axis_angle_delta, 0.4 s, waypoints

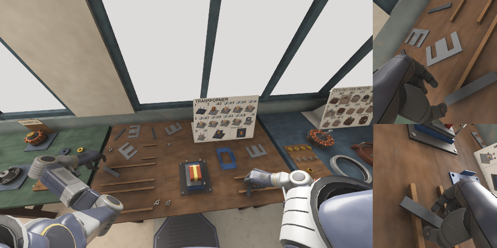R 259 -370 821, 1 2 -100, 58 82 2, 16, tips 15 25 124, 15 69 126, 6 43 74, -10 40 66, -21 39 60. L 439 438 870, 0 0 -100, -85 52 0, 18, tips 15 -24 124, 15 -70 126, 6 -43 74, -10 -40 66, -21 -40 59. Base. Camera 109 -8 1541, 65 -7 -76, -10 -99 0

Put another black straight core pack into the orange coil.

right position: 0.0 0.0 0.0; rotation: 0.07 0.67 0.74 0.7; gripper: 0.6; thumb: 0.0 0.7 0.0; index: 0.0 -0.8 0.0; middle: 0.0 0.0 0.0; ring: 0.0 0.0 0.0; little: 0.0 0.0 0.0
left position: 0.0 0.0 0.0; rotation: -0.88 0.23 0.42 0.2; gripper: 1.7; thumb: 0.0 0.0 0.0; index: 0.0 0.0 0.0; middle: 0.0 0.0 0.0; ring: 0.0 0.0 -0.1; little: -0.1 0.0 0.0
base: 0.0 0.0 0.0
